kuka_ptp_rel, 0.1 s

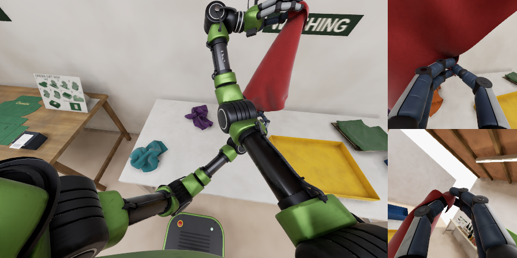R joints -21 74 56 -99 -106 94, 650 -205 779, -39 -82 41, -58 57 59, 0, tips 0 -4 146, 12 3 147, -12 4 147. L joints -45 22 85 38 -18 52, 647 -271 349, 96 -27 5, -27 -96 0, 0, tips 0 6 145, 12 -3 147, -12 -2 147. Torso joints 643. Base. Head 8 52. Camera 110 10 862, 61 9 -79, 14 -99 0

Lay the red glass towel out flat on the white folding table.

R: GRIP(0.2)
L: GRIP(20.8)
L: SET_thumb({thumb_x 0.0, thumb_y 5.8, thumb_z 0.5})
L: SET_index({index_x 0.0, index_y -5.6, index_z 0.5})
L: SET_middle({middle_x 0.0, middle_y -5.5, middle_z 0.0})
